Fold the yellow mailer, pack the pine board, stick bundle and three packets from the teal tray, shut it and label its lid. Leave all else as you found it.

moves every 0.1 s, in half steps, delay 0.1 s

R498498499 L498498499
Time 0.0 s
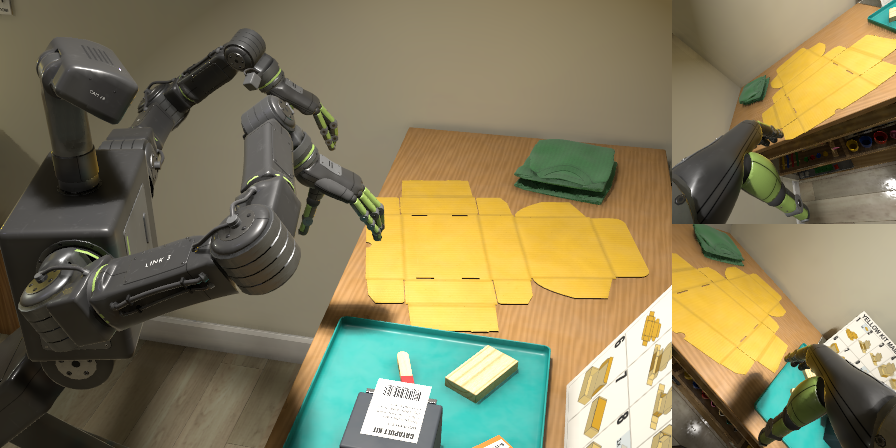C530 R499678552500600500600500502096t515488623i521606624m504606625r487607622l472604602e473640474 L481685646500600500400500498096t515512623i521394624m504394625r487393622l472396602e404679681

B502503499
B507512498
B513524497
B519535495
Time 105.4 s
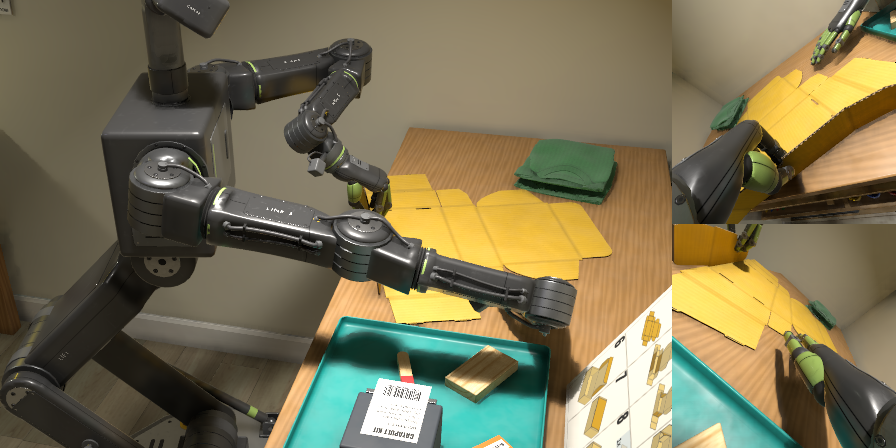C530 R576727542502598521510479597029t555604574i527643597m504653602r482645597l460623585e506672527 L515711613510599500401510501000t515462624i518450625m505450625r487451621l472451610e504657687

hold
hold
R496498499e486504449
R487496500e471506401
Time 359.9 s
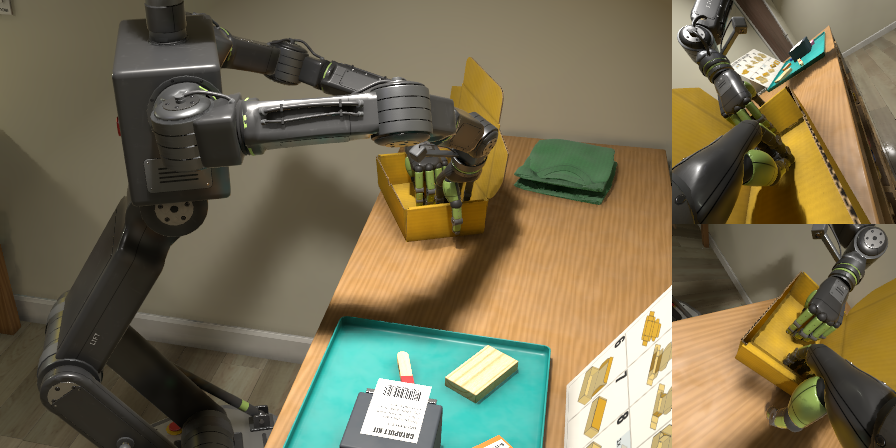C530 R553713615504598481482519596067t515516624i521597626m504598625r487596621l473591608e522628546 L542720647507596473478528593000t515449621i523447626m505449624r487449622l473447610e469664711

R499500504503500500500t500504500i500495501m500497500l499503499e500508500
R496502505t500503499i500496500m500497499r500498500e500506503
R496500505502500501500i500496500m500498500
R496500505t500503500i500496500m500498500
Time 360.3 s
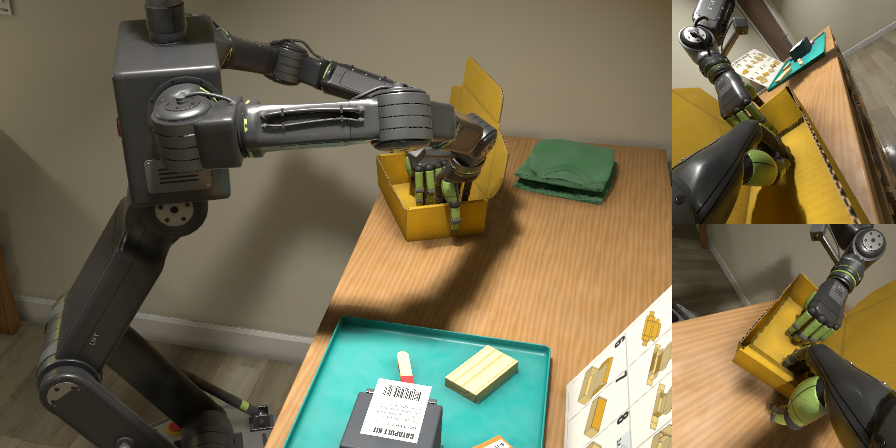C530 R553713617504598482482518597060t515519624i521593626m504595625r487594621l472593608e522629545 L542720647507596473478528593000t515449621i523447626m505449624r487449622l473447610e469664711

R497500503i500496500m500497500r500498500
R499500502t500502500
Rt500503500i500497500m500497500
Ri500496500r500498500
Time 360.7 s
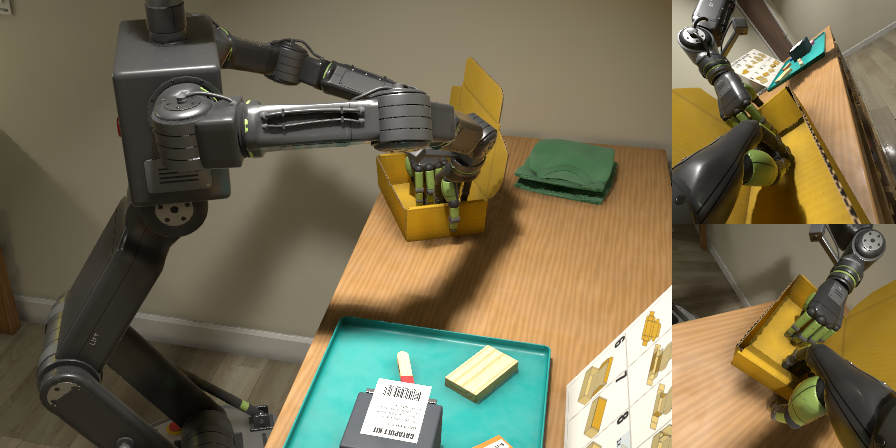C530 R553714617503598483482518597053t516522624i521591626m504592625r487592621l472593608e522629546 L542720647507596473478528593000t515449621i523447626m505449624r487449622l473447610e469664711

R498498499t500503500m500498500
Ri500496500m500498500
Rt500502499i500496500m500497500r500498500
Rt500502499i500496500
Ri500496500
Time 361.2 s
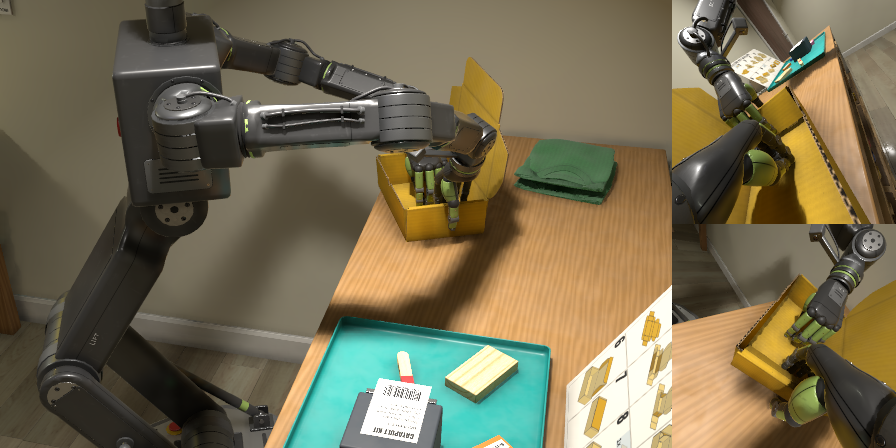C530 R552714617503598483482518597048t516526623i521588625m504589625r487590621l472593608e522629546 L542720647507596473478528593000t515449621i523447626m505449624r487449622l473447610e469664711

Rt500501500i500496500m500498500r500498500
Rt500501500
Rm500498500
Rt500501500i500496500r500499500
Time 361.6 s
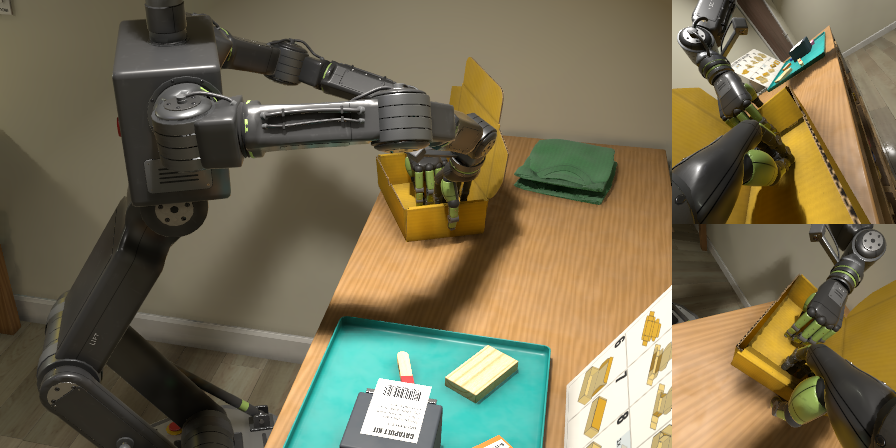C530 R552714617503598483482518597046t516527623i521587625m504588625r487588621l472593608e522629546 L542720647507596473478528593000t515449621i523447626m505449624r487449622l473447610e469664711

Rm500498500r500499500
Rt500501500r500499500
Rt500501500m500498500r500499500
Rt500501500r500499500
Rt500501500i500496500r500499500
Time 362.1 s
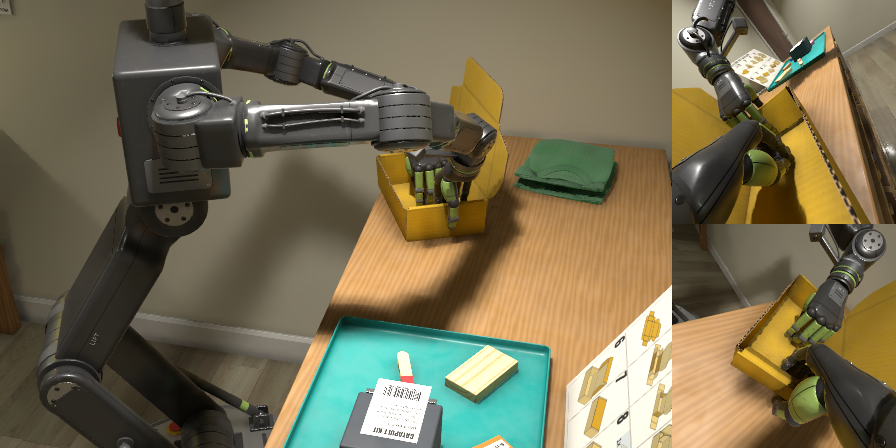C530 R552714617503598483482518597043t516528623i521586625m504587625r487587621l472593608e522629546 L542720647507596473478528593000t515449621i523447626m505449624r487449622l473447610e469664711

Rm500498500r500499500
Rt500501500r500499500
Rr500499500
Rt500501500r500499500
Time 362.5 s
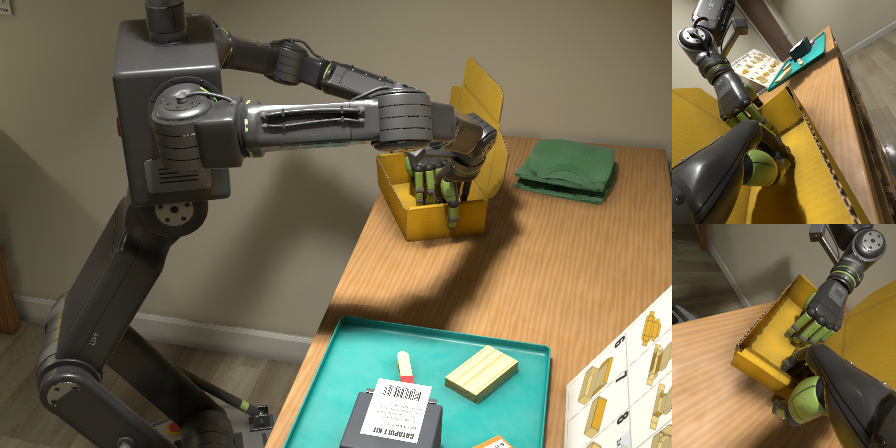C530 R552714617503598483482518597041t516529623i521585625m504586626r487585621l472593608e522629546 L542720647507596473478528593000t515449621i523447626m505449624r487449622l473447610e469664711

Ri500497500m500498500r500499500
Rr500499500
Rt500501500i500496500r500499500
hold
Rr500499500
Rt500501500m500498500
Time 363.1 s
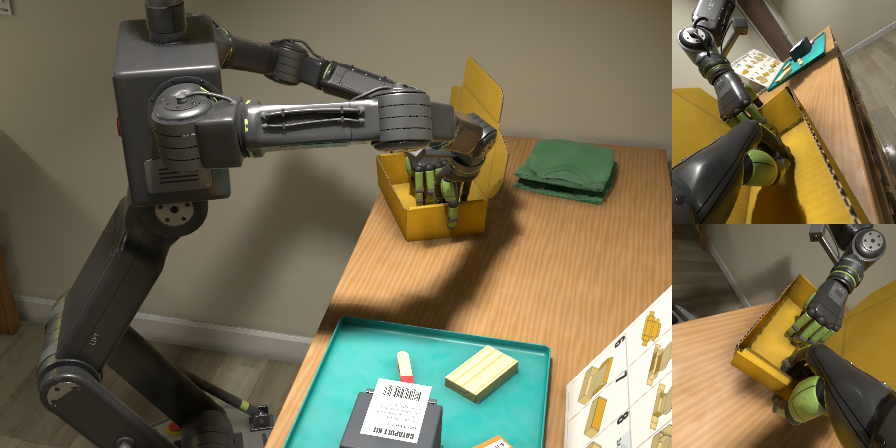C530 R552714617503598483482518597039t516530623i521584625m504585626r487584621l472593608e522629546 L542720647507596473478528593000t515449621i523447626m505449624r487449622l473447610e469664711

Rr500499500
Ri500496500
Rr500499500
Rt499501500m500498499
Rr500499500
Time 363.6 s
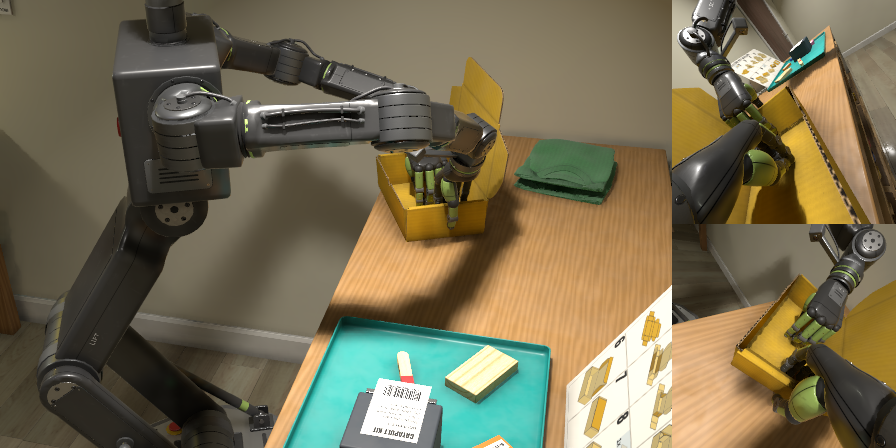C530 R552714617503598483482518597037t516531623i521583625m504584625r488583621l472593608e522629546 L542720647507596473478528593000t515449621i523447626m505449624r487449622l473447610e469664711

hold
Rt500501500i500496500r500499500
Rm500499500
hold
Rm500498500r500499500
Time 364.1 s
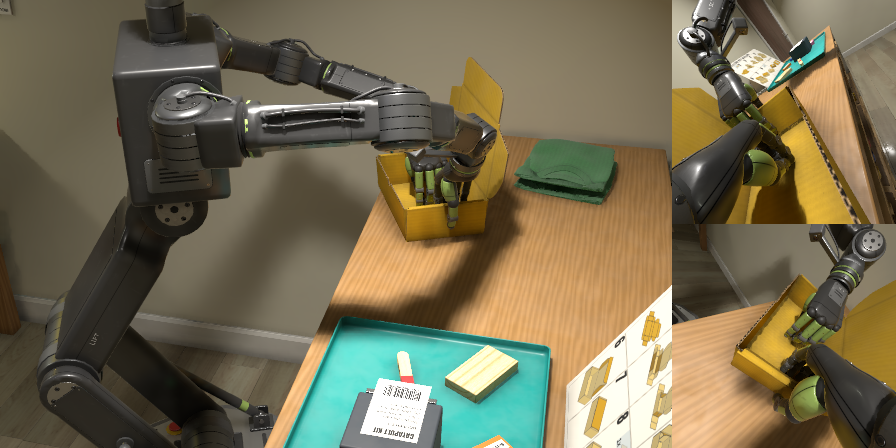C530 R552714617503598483482518597035t515532623i521582626m504583625r488582621l472593608e522629546 L542720647507596473478528593000t515449621i523447626m505449624r487449622l473447610e469664711

Rt500501500
hold
Ri500496500r500499500
hold
hold
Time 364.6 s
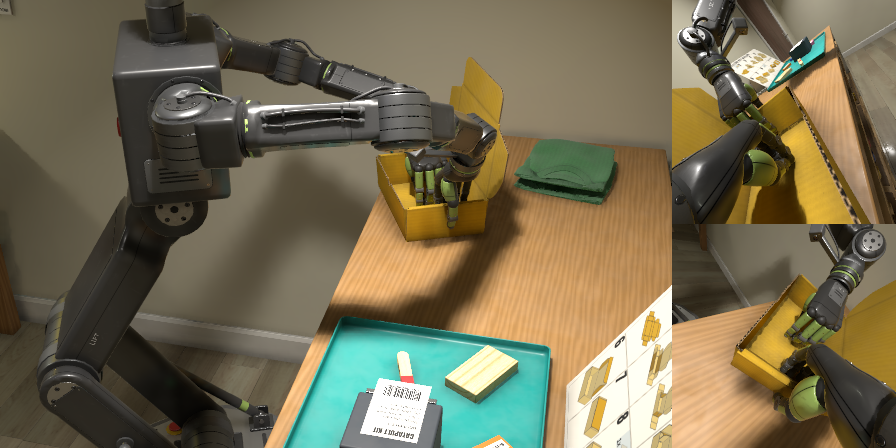C530 R552714617503598483482518597033t516533623i521581626m504582625r488581621l472593608e522629546 L542720647507596473478528593000t515449621i523447626m505449624r487449622l473447610e469664711

Rm500498500r500499500
hold
Rt500501500
R500498497
Rr500499500
Ri500496500
